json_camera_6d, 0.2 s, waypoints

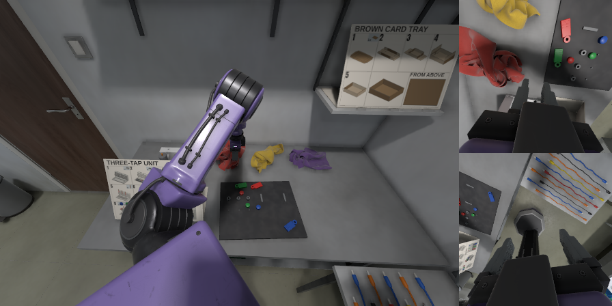R 371 208 203, 0 70 71, 60 57 -56, 94. L 28 13 841, 0 70 71, -3 71 -70, 28. Base. Head 53 45. Camera 783, 0 -70 -71
{"right": {"position": [0.371, 0.208, 0.203], "rotation": [0.799, -0.428, 0.422, 0.601, 0.569, -0.562], "gripper": 0.094}, "left": {"position": [0.028, 0.013, 0.841], "rotation": [1.000, 0.020, -0.018, -0.027, 0.710, -0.704], "gripper": 0.028}, "base": [0.000, 0.000, 0.000], "head": [0.928, 0.791]}

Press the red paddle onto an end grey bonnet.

{"right": {"position": [0.371, 0.208, 0.202], "rotation": [0.800, -0.428, 0.422, 0.601, 0.569, -0.561], "gripper": 0.094}, "left": {"position": [0.104, 0.112, 0.843], "rotation": [0.949, -0.226, 0.220, 0.315, 0.673, -0.669], "gripper": 0.028}, "base": [0.000, 0.000, 0.000], "head": [0.927, 0.791]}
